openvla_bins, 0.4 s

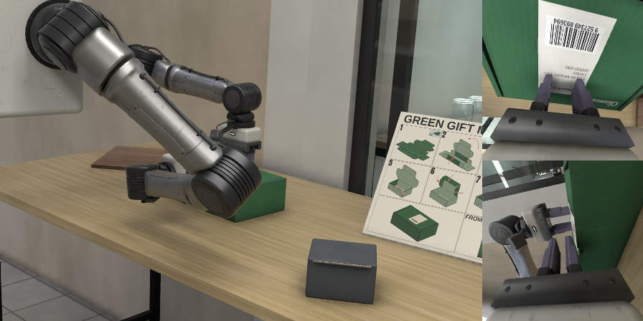R -92 23 1692, 71 -13 69, -5 97 23, 12. L -4 15 1787, -4 97 24, -69 -20 69, 35. Base. Camera 532, 4 -97 -24

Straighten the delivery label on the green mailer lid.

118 131 68 128 128 127 142 113 118 110 128 128 128 96 128 128 128
